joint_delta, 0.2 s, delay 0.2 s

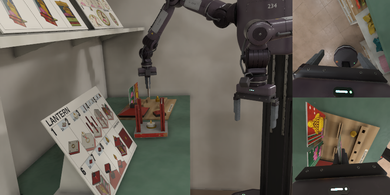R joints -18 118 -62 85 -8 31 45, 190 -697 119, 0 0 -100, -80 60 0, 2. L joints 83 33 -92 89 -84 -6 145, 503 144 160, 0 0 -100, 0 -100 0, 110. Torso joints 829. Base. Camera 1336 541 479, -65 -72 -25, -73 68 -7

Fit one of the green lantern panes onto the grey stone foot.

R493621572660481459415498 L500500500501500500501500 B500500500
